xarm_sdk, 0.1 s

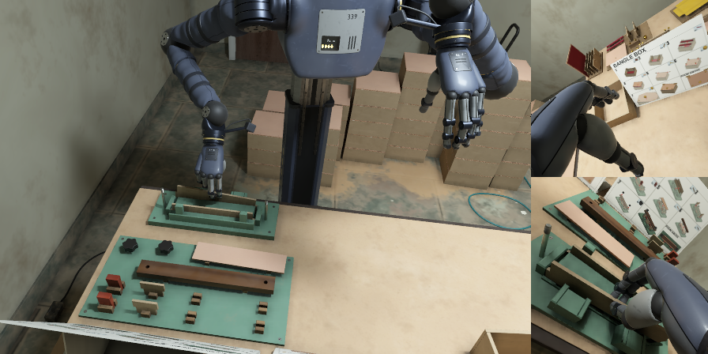R 292 -350 69, 10 1 -100, 97 -21 9, 0, tips 15 41 123, 22 56 124, 5 55 124, -10 43 56, -22 42 51. L 576 61 463, 0 0 -100, -100 0 0, 96, tips 15 12 123, 21 -106 124, 4 -106 125, -13 -107 122, -28 -104 102. Base. Camera 1207 -366 902, -75 13 -65, 14 99 3
right.set_servo_cartesian([292.4, -350.3, 68.6, 174.6, -1.5, 78.0])
right.set_gripper_position(0)
right.move_thumb(14.8, 40.5, 122.5)
right.move_index(21.9, 55.6, 124.2)
right.move_middle(4.7, 54.8, 123.9)
right.move_ring(-10.4, 42.6, 55.7)
right.move_little(-22.0, 42.0, 50.5)
left.set_servo_cartesian([575.7, 61.4, 463.5, 179.9, 0.0, -90.0])
left.set_gripper_position(850)
left.move_thumb(15.1, 12.0, 123.1)
left.move_index(21.1, -105.7, 124.2)
left.move_middle(4.0, -106.2, 125.3)
left.move_ring(-12.5, -106.9, 121.5)
left.move_little(-28.1, -104.4, 102.2)
base.move(0.0, 0.0, 0.0)

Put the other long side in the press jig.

right.set_servo_cartesian([292.8, -349.5, 68.1, 174.5, -1.6, 78.0])
right.move_thumb(15.3, 60.9, 113.3)
right.move_index(20.4, 43.0, 118.5)
right.move_middle(4.9, 45.3, 118.8)
right.move_ring(-10.2, 42.5, 55.8)
right.move_little(-21.5, 41.6, 50.6)
left.set_servo_cartesian([575.8, 61.4, 463.4, 179.9, 0.0, -90.0])
base.move(0.1, 0.0, 0.0)
